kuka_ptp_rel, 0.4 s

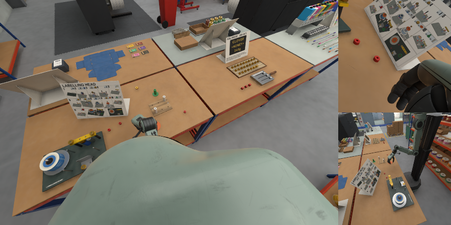R joints 9 -11 128 16 -83 -23, 468 15 94, 0 1 -100, 96 29 0, 42, tips 20 25 149, 31 87 150, 8 87 150, -13 49 80. Torso joints 755. Base. Head -26 59. Camera 90 -30 859, 45 -23 -86, -45 -89 0

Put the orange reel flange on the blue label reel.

PTP_REL {A1 15.88, A2 3.38, A3 -7.46, A4 8.41, A5 -0.98, A6 -15.03}
GRIP(42.5)
